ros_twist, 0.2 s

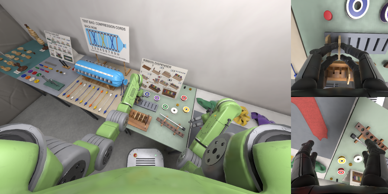R 304 -386 167, 0 0 -100, 0 100 0, 126, tips 18 -74 147, 18 74 147, -18 74 147, -18 -74 147. L 570 65 75, 0 1 -100, -37 -93 -1, 1, tips 18 8 146, 18 -9 146, -18 -9 146, -18 8 146. Base. Head 0 57. Camera 103 -1 829, 54 0 -84, 0 -100 0

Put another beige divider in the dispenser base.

right_twist: {linear: {x: 0.000, y: 0.000, z: 0.000}, angular: {x: 0.00, y: 0.00, z: 0.00}}
right_gripper: {position: 0.126}
right_thumb: {thumb_x: 0.000, thumb_y: 0.000, thumb_z: 0.000}
right_index: {index_x: 0.000, index_y: 0.000, index_z: 0.000}
right_middle: {middle_x: 0.000, middle_y: 0.000, middle_z: 0.000}
right_ring: {ring_x: 0.000, ring_y: 0.000, ring_z: 0.000}
left_twist: {linear: {x: -0.003, y: 0.008, z: 0.093}, angular: {x: 0.00, y: 0.00, z: 0.00}}
left_gripper: {position: 0.000}
left_thumb: {thumb_x: 0.000, thumb_y: 0.000, thumb_z: 0.000}
left_index: {index_x: 0.000, index_y: 0.000, index_z: 0.000}
left_middle: {middle_x: 0.000, middle_y: 0.000, middle_z: 0.000}
left_ring: {ring_x: 0.000, ring_y: 0.000, ring_z: 0.000}
cmd_vel: {linear: {x: 0.000, y: 0.000}, angular: {z: 0.00}}
head: {pan: 0.00, tilt: 0.00}
